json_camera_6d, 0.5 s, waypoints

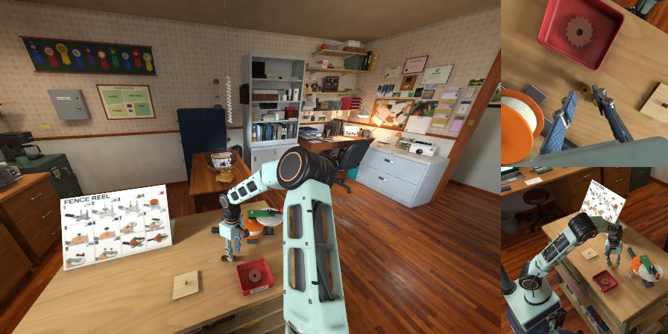R -74 377 740, 0 92 39, -52 33 -79, 39. Camera 682, 0 -92 -39
{"arm": {"position": [-0.074, 0.377, 0.740], "rotation": [0.852, 0.202, -0.483, -0.523, 0.331, -0.785], "gripper": 0.039}}

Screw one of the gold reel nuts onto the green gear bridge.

{"arm": {"position": [-0.075, 0.399, 0.748], "rotation": [0.855, 0.200, -0.478, -0.518, 0.331, -0.788], "gripper": 0.039}}
